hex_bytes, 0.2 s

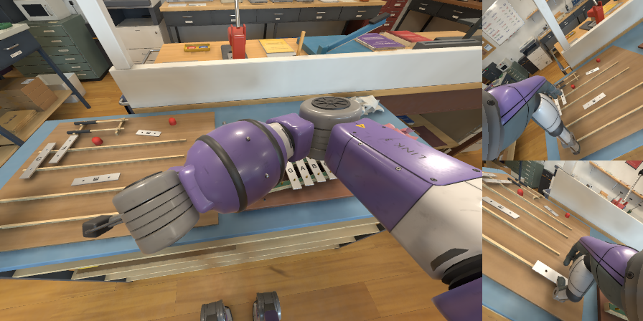R -143 367 168, -10 99 -1, -17 -1 99, 16, tips 17 25 106, 17 69 108, 6 44 74, -10 40 66. L -475 148 115, 0 100 0, 14 0 -99, 96, tips 15 12 123, 21 -106 124, 4 -106 125, -13 -107 122. Base. Head -8 52. Camera 411, 0 79 62, 100 0 0

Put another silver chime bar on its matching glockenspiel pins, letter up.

7F57FC867800800800D41800800800800800800800800800800800800800800800800800800000800800800800800800800800800800800800800800800800800
